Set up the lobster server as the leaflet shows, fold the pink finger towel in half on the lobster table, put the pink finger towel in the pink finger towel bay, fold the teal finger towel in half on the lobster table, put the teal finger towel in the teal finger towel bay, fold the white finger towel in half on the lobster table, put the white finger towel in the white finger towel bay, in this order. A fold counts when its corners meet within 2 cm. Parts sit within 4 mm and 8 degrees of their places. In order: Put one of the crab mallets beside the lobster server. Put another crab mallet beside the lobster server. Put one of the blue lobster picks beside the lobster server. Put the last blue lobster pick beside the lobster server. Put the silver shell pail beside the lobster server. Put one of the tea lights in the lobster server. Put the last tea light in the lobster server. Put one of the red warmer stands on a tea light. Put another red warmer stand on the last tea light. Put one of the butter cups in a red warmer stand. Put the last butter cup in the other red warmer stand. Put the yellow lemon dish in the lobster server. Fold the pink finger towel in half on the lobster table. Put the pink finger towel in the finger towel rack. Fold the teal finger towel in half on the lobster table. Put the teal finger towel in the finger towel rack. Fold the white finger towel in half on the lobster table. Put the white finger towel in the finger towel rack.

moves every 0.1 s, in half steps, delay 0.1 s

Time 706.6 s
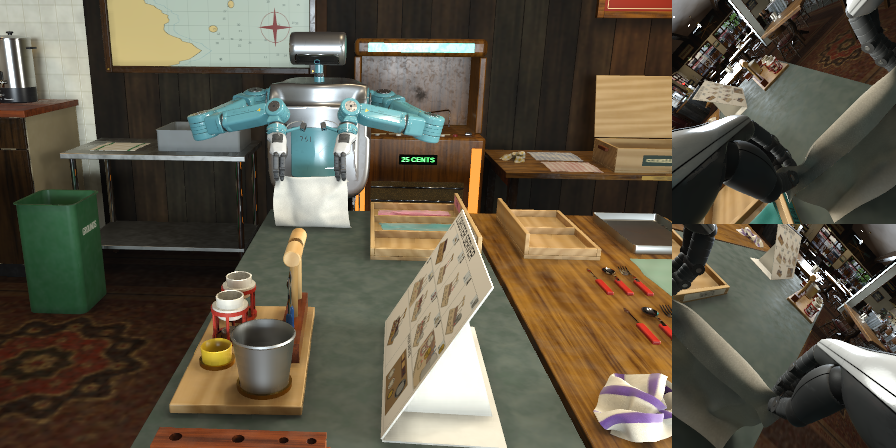C517 R456610739500600500500500400000t516539624i521552625m505553625e387576786 L504610737501600500510500599000t516458622i521444625m504445624e578575776

R498526468e508520499 L500526470
R500524468 L500526468
R500524468 L498526468
R498526468 L498526468
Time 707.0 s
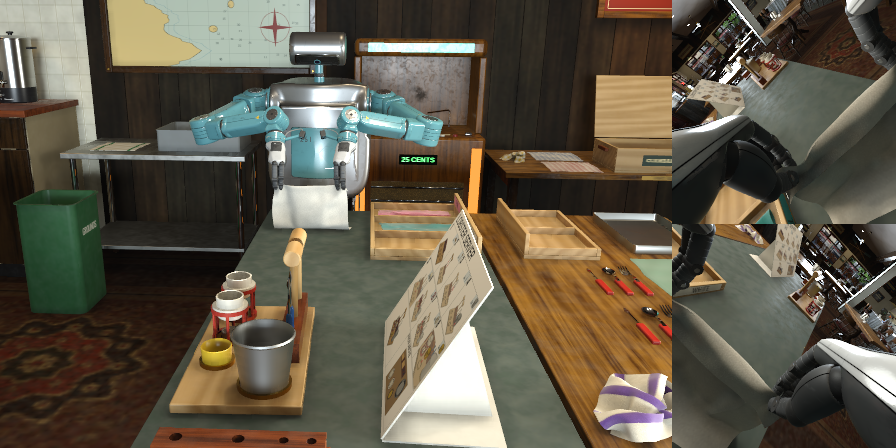C517 R456616732500600500500500400000t516539624i521552625m505553625e390579786 L504615730501600500510500599000t516458622i521444625m504445624e576577776

R496526468 L498526470
R498524470 L498526468
R500524470 L498524468
R498526468 L498524468
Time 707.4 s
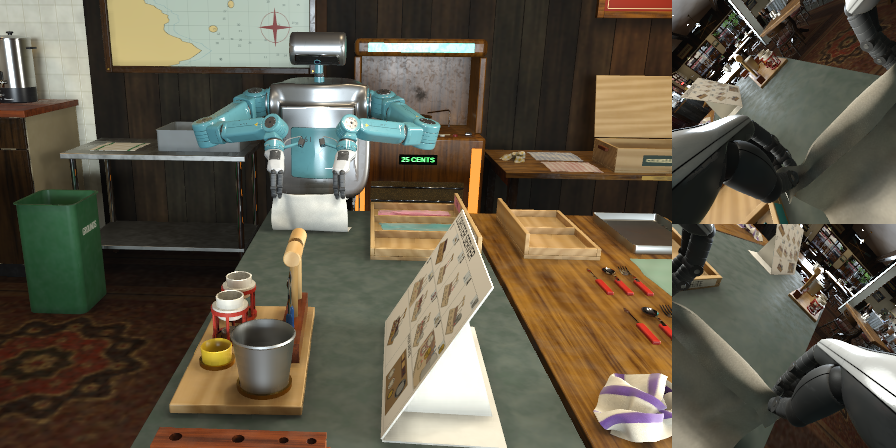C517 R456621725500600500500500400000t516539624i521552625m505553625e392581785 L504621723501600500510500599000t516458622i521444625m504445624e574580776

R498524468 L498524468
R500522468 L498524468
R498520466 L498520466
R498518464 L500518464498500500500
